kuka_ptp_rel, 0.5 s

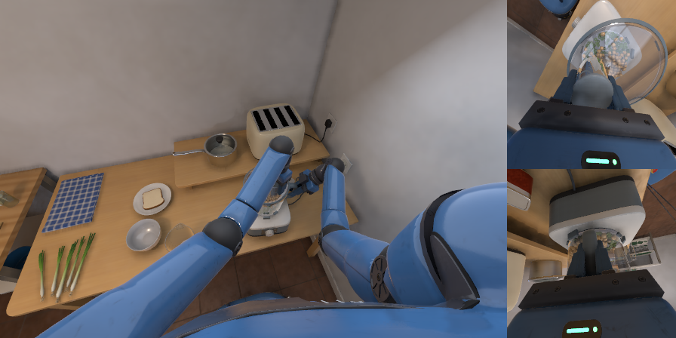R joints 29 21 69 38 -101 -106, 525 -311 186, 12 63 -77, -98 18 -1, 19. L joints -45 45 57 0 -103 -16, 502 -213 304, 0 0 -100, 88 47 0, 53. Torso joints 841. Base. Camera 104 -19 979, 59 -15 -79, -25 -97 0

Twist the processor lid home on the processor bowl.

R: PTP_REL {A1 -0.02, A2 -0.03, A3 0.08, A4 0.00, A5 -0.02, A6 0.04}
R: GRIP(0.3)
L: PTP_REL {A1 -0.01, A2 -0.12, A3 -0.45, A4 0.00, A5 0.58, A6 0.01}
L: GRIP(43.0)
